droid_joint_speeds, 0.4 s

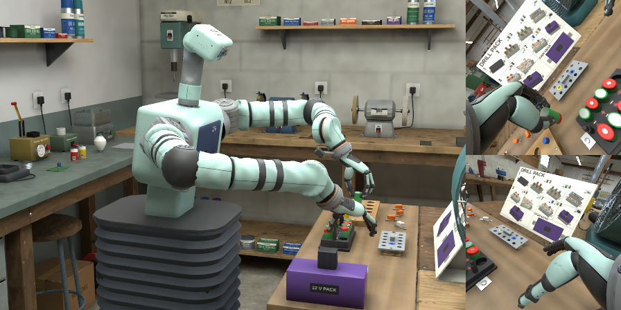R joints 64 78 -60 100 -95 43 -159, 559 -234 98, -9 50 -86, 99 17 0, 81, tips 13 -10 103, 18 89 104, 3 90 105. L joints 92 46 -76 105 83 -92 106, 542 48 116, 0 1 -100, -100 9 0, 15, tips 13 -26 104, 18 -53 105, 3 -55 105. Torso joints 230. Base. Camera 727 -1658 542, -31 93 -18, 95 31 0

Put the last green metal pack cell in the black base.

[0.00, 0.00, 0.00, 0.00, 0.00, 0.00, 0.00, 0.00, 0.000, 0.000, 0.000, 0.000, 0.000, 0.000, 0.000, 0.000, 0.000, 0.15, -0.52, -0.03, -0.34, 0.05, -0.07, 0.03, 1.00, 0.000, 0.000, 0.000, 0.000, 0.000, 0.000, 0.000, 0.000, 0.000, 0.000, 0.000, 0.000, 0.000]
